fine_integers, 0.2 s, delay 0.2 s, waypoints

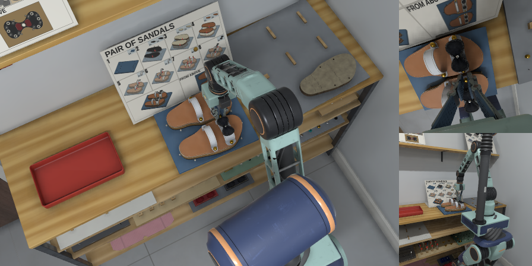R 462 -9 84, 0 0 -100, -3 -100 0, 12. Base. Camera -124 277 1428, 38 -13 -92, -44 -90 -5
46219,-945,8360,-31380,504,29,1173,0,0,0

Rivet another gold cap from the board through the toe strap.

46121,-885,8168,-31417,393,-48,673,3,25,7
